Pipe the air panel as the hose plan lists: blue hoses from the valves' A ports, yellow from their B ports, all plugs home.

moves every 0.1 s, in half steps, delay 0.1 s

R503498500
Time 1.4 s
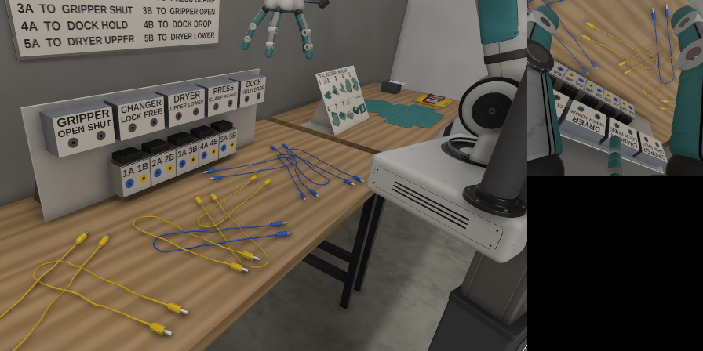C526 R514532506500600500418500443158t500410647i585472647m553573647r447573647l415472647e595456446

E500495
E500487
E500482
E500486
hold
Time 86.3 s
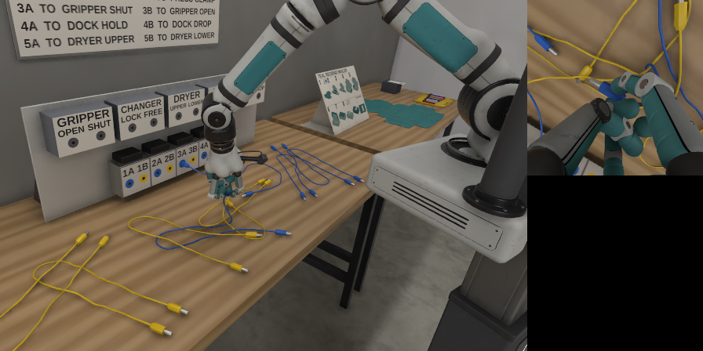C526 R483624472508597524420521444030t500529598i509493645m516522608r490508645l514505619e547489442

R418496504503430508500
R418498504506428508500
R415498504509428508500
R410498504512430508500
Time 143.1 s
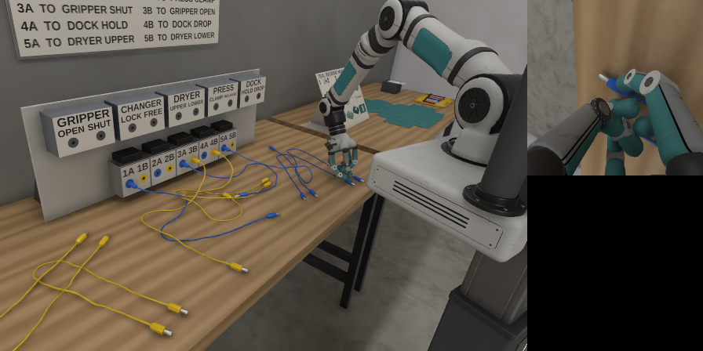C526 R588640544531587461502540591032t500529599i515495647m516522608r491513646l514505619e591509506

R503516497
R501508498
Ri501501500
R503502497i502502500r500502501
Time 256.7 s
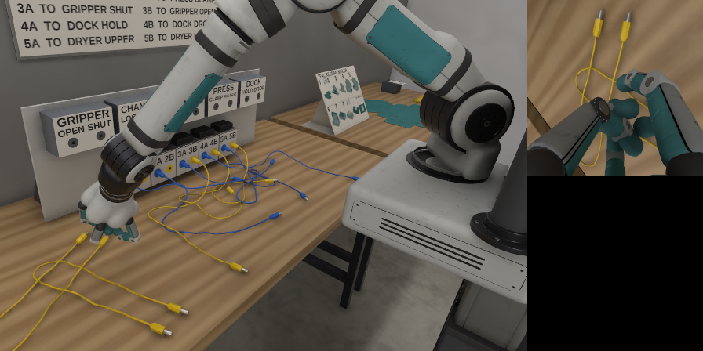C526 R424619415458585533550552431032t500529599i515495647m516522608r491513646l514505618e519491402

B524526499
B529532499
B528530500
B520521500
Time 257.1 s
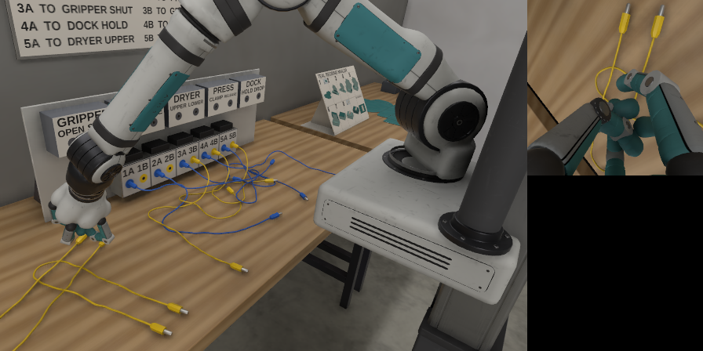C526 R406620411459585533551552431032t500529598i515495647m516522608r491513646l514505619e502492399

B509509500
hold
hold
hold
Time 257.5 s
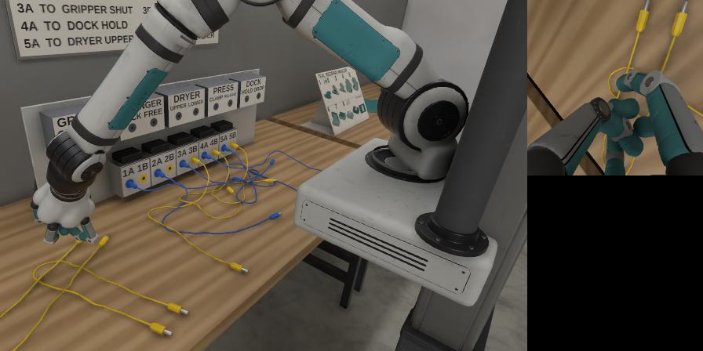C526 R404619412458585533550552431032t500529599i515495647m516522608r491513646l514505619e500491399

hold
hold
hold
hold
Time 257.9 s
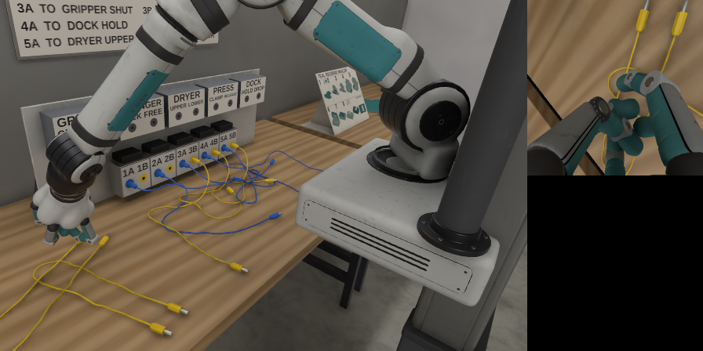C526 R403620411458585533551552431032t500529599i515495647m516522608r491513646l514505619e499492399

R518498517
R531500535500504500500
R535502542497522502500
R531506540496544505500
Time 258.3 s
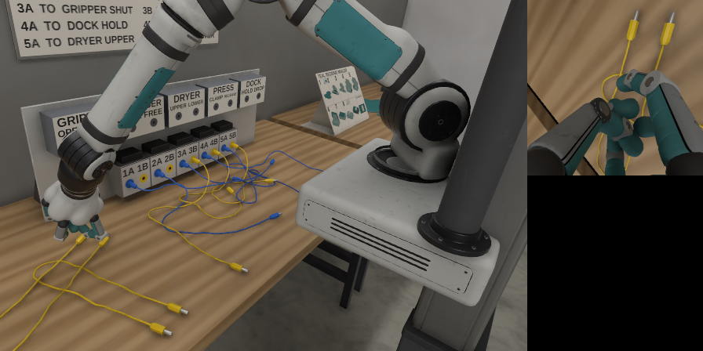C526 R409620419461585536541551425032t500529599i515495647m516522608r491513646l514505619e500490401

R524510528494560506500
R515510517493570509500
R512510512495572510500
R509510511495572510500
